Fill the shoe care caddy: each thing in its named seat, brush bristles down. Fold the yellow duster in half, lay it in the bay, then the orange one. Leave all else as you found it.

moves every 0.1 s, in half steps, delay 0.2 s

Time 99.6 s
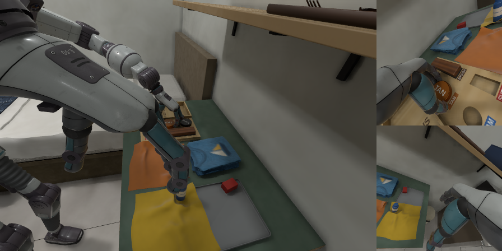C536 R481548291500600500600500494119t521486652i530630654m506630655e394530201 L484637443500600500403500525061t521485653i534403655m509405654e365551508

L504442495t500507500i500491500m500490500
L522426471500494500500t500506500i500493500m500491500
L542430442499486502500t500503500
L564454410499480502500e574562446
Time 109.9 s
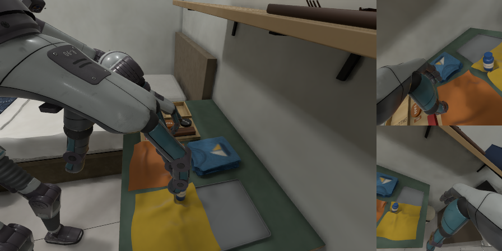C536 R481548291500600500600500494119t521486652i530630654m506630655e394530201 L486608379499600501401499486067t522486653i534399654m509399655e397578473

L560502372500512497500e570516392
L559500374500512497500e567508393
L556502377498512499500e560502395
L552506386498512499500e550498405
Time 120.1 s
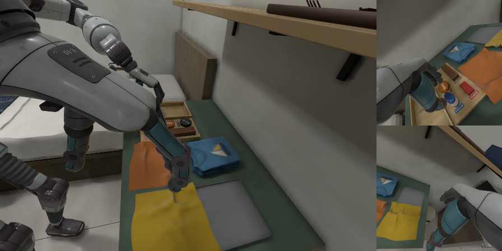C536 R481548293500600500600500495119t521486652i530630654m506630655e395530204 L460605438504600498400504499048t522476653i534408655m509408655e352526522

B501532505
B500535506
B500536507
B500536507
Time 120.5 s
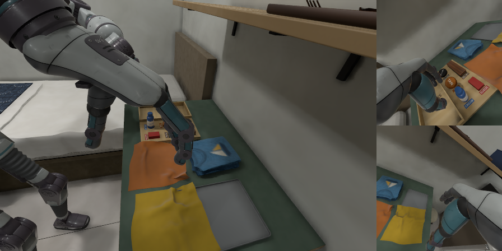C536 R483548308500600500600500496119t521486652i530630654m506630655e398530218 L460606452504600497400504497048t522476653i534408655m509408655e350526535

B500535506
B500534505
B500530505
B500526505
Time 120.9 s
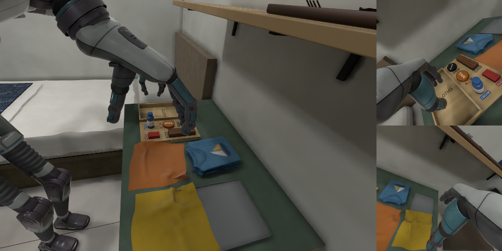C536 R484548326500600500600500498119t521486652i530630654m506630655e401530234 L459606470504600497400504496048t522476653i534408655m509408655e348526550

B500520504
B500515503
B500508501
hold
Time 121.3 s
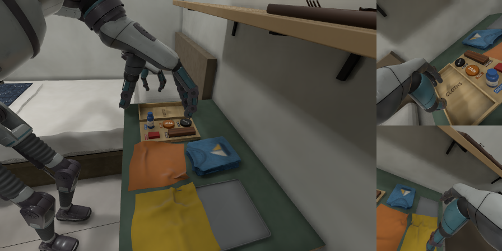C536 R485548339500600500600500499119t521486652i530630654m506630655e403530244 L458606482504600497400504494048t522476653i534408655m509408655e346526560

hold
hold
hold
hold
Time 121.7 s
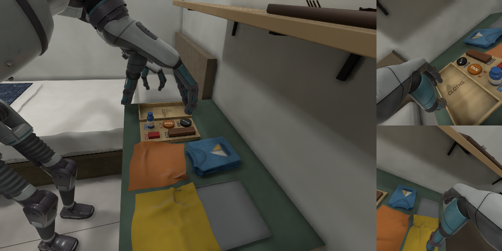C536 R485548339500600500600500499119t521486652i530630654m506630655e403530244 L458606483504600497400504494048t522476653i534408655m509408655e346526560

hold
hold
hold
hold
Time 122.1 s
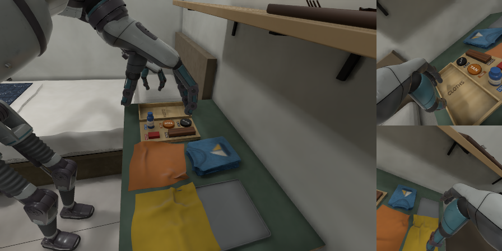C536 R485548340500600500600500499119t521486652i530630654m506630655e403530245 L458606483504600497400504494048t522476653i534408655m509408655e346526560

hold
Ri501500500
Ri502500500m502500500
Ri503500500m503500500
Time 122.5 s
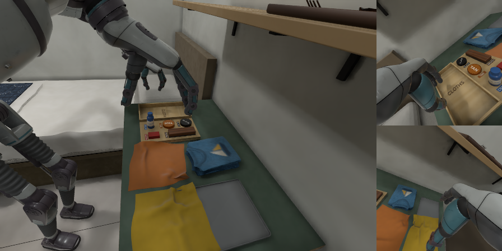C536 R485548339500600500600500499119t521486652i530630654m506630655e403530245 L458606483504600497400504494048t522476653i534408655m509408655e346526560

hold
hold
hold
hold
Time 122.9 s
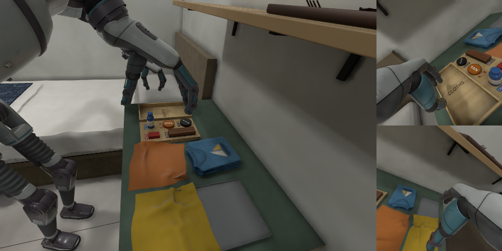C536 R485548339500600500600500499119t521486652i533629654m509630655e403530245 L458606483504600497400504494048t522476653i534408655m509408655e346526560

Ri501500500
R502504491500506500500t500503501i501494501m500497500 L505500484500504500500t500503500i500497500m500497500
R508512473500518500500t500506501i500490501m500493500 L516500457500510500500t500506500i500494500m500494500
R510522450500534500500t500509501i500489500m500490500 L528502423500518500500
R513530430500550500500t500511501i500490500m500489500 L540502395502524501500
R510538412500562500500t500511500i500490500m500489500 L546502377502530501500
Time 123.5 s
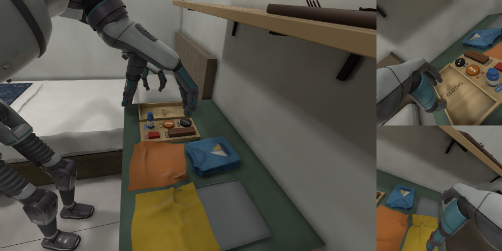C536 R486550336500600500600500490112t522491653i534621655m509625654e401530244 L460606477504600497400504499056t521480653i534404655m509404655e350535558

R503544397500572500500t500511500i500490500m500489500 L548500368500532500500e590606435
R491548393498578499500t500510500i500489500m500489500e478494483 L548498368500532500500e593588430
R480548397497580500500t500510500i500489500m500489500e481462478 L547500370500530500500e597578423
R471546403497580500500t500511500i500495500m500489500e484440478 L547500370500530500500e595566419
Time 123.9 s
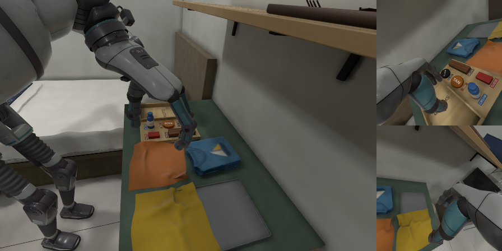C536 R488558317500600501585501447085t522505653i534608655m509611654e397531240 L469606452503600497402504520059t521482653i534402655m509402655e368558545

R462548408497582500500t500509500i500495500m500495500e487436480 L545502371500530500500e596556414
R455546418497582500500t500502500m500496500e491440486 L548500371501532498500e594544413
R449548426499580502500t500502500i500498500e496448492 L548500371500532500500
R445546438499578502500t500502500i500498500m500497500e499442494 L548498371500530500500
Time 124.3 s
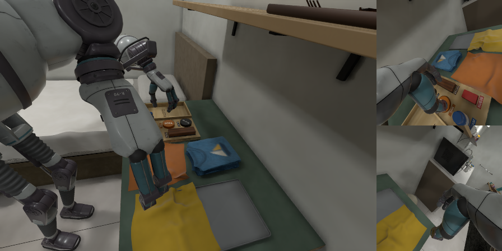C536 R481568298501600501542500409063t522516653i534599655m509600655e393520236 L479606425502600497409503541059t521482653i534402655m509402655e388570527

R442546451499578502500t499500500i501500500m500499500e504438498 L546500374500530500500
R441544462499578502500t500501500i500499500m500499500e509446504 L545500376498530499500
R439544474499580504500i500501500e509464504 L546498374498530499500
R439546484499580504500e512470507 L545500371498530499500
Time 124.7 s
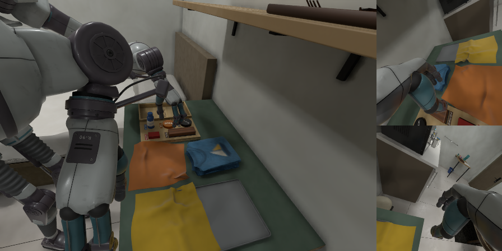C536 R470578286502600500487500401060t521517654i534598655m509598655e393508235 L489606399501600498421502561059t521482653i534402655m509402655e407574507

R444550495500580503500e516462509 L548502371500530500500
R451546505500580503500e516458512 L550500372501530498500
R455544516500582503500m500501500e514480511 L547500372500530497500
R462546526500582503500e511508506 L545500371498530499500
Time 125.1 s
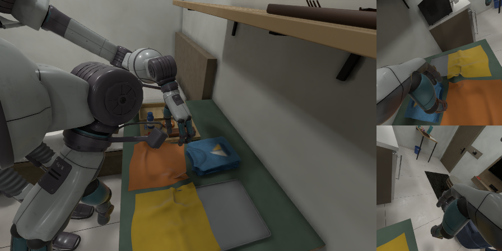C536 R458588283501600500435500424060t521518653i534598655m509598655e395501236 L499606372500600499436501577059t521482653i534402655m509402655e423572484

R469552534502580501500e506526502 L545504371500530500500
R482548539502580501500e503528500 L548500371498532499500
R493546545504582501500e502526501 L550496372498532499500
R501550548504580501500e503530502 L541524388500526500500
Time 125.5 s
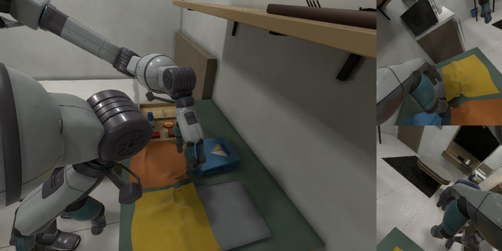C536 R451598289500600498404500471061t521518653i534598655m509599655e396504237 L508606345500600500454500589059t521482653i534402655m509402655e435566458

R512546550503578500500e503528502 L532554416500518497500
R522546550503578500500e499536502 L518584451498512499500
R537548551503580500500 L508588483
R552544547504580498500 L504560498
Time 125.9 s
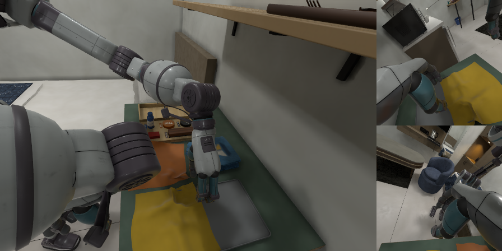C536 R451608298499600499404499528061t521518653i534598655m509599655e397511238 L516613324499600500471500596060t521482653i534402655m509402655e437562433

R560548543504580498500 L499538504
R566546535502578497500
R567540524502572497500 L502498501
R562538515502560497500
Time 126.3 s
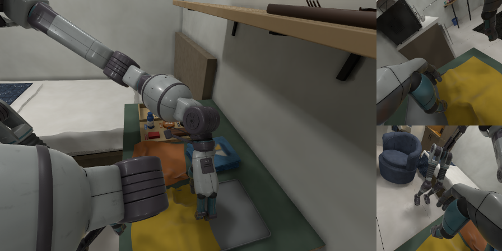C536 R462617307498600499434499575061t521518653i534598655m509599655e399518239 L517624323499600499472501596060t521482653i534402655m509402655e436565431

R551528509504546495500e502510501
R538518506504532495500
R520508503501516496500
hold
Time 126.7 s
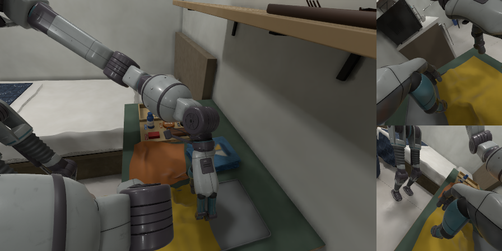C536 R473624310498600501468499595061t521518653i534598655m509599655e400520240 L517624323500600499472501596060t521482653i534402655m509402655e436565431

hold
hold
hold
R504528508500504500500 L504528501500502500500e499500492
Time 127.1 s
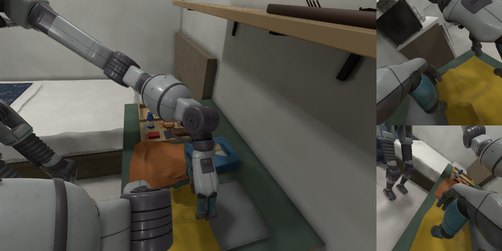C536 R475625310500600501472499596061t521518653i534598655m509599655e399520240 L517624323500600499472501596060t521482653i534402655m509402655e436565431

R508554516500508500500 L509554502500506500500e504492485
R508570516 L512572501500506500500e507486480
R507566510500504500500 L512562501498506499500e507482480
R505554506 L506550502e503484482
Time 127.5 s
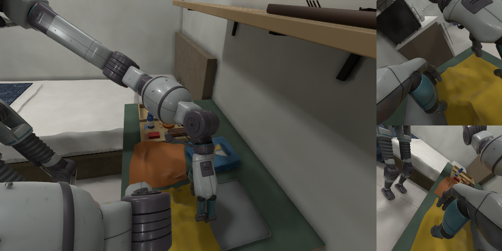C536 R476632313499600501475499597061t521518653i534598655m509599655e402525243 L517631323499600499475501597060t521482653i534402655m509402655e436564428

R499544502501502498500 L500540503e503490487
R499524502 L500522500e502496494
hold
hold
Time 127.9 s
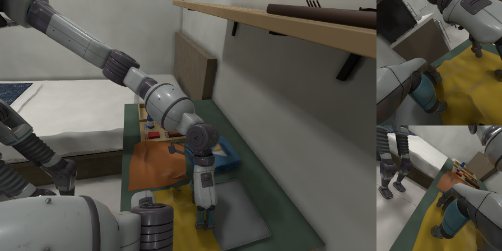C536 R477642314500600501477499597061t522518653i534598655m509599655e404529245 L519640323500600498477502597059t521482653i534402655m509403654e437561425

Rm501500500
Lm500499500
Rt500502500i500498500m501498500 L500508500t500496500i500502500m500502500
R500506497t500506500i500494500m500495500 L500506500t500493500i500506500m500506500
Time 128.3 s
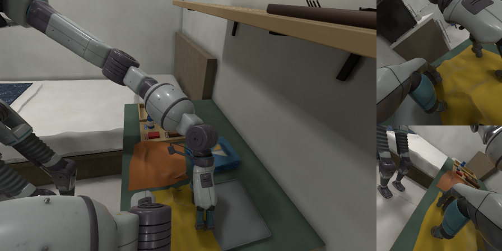C536 R477642314500600501477499597061t521517653i534598655m509598654e404529245 L519640323500600498477502597059t521482653i534402655m509403654e437561426

R500504497t500509500i500491500m500492500 L500504500t500489500i500509500m500509500e505494504
Rt500512500i500489500m500489500 Lt501488500i500511500m500511500e506488505
Rt501513500i500488500m500488500 Lt501489500i500511500m500511500
Rt500513499i500489500m500489500 L500504500500500500500t500490500i500511500m500511500
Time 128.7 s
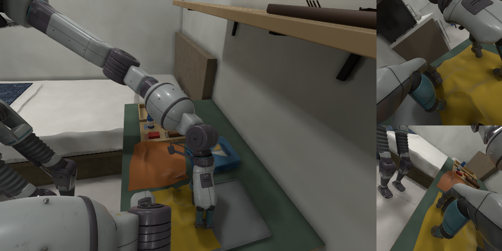C536 R477642314500600501477499597050t521520654i534590655m509590654e404529245 L519640323500600499477501597043t521474653i534411655m509411654e438560426

Rt500513499i500489500m500489500 Lt500490500i500511500m500511500e506492502
Rt501514499i500488500m500489500 Lt500489500i500511500m500511500
Rt501514499i500494499m500495500 L503506500t500489500i499506500m500505500
Rt501513499i500494499m500495500 Lt500496500i499504500m500504500e502496501
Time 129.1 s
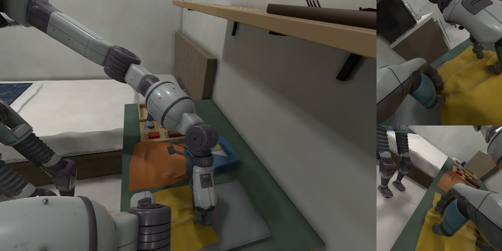C536 R477642314500600500477500597028t521529654i534577655m509576654e404529245 L519640323500600499477501597018t521463654i534424655m509425654e439558426

Rt500512500 Lt500494499
R500506500t501510497i499494498m499495498 Lt500493498i500505499m499503499
Rt502519494i498488497m499490496 Lt501485495i499508497m499506497
Rt503523491i497486496m499488495 Lt501484495i499509497m499508497
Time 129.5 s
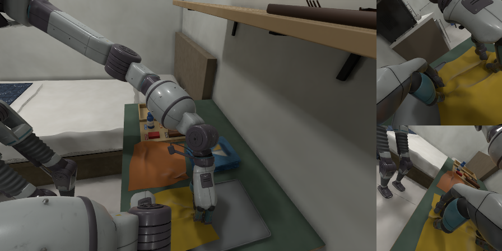C536 R477641313500600501477499597013t521538654i534571654m509571654e404529245 L519641323500600499476501597008t522457653i533429655m509429654e439557426

Rt502516495i498490498m500491497 Lt501491497i499505498m500505498
R501504498t501510497i499493498m500495499 Lt501495499i499503500m500502500
Rt501510497i499494498 Lt500496499m500501500
Rt501508498i499495498m499497499 Lt500498500i500502500
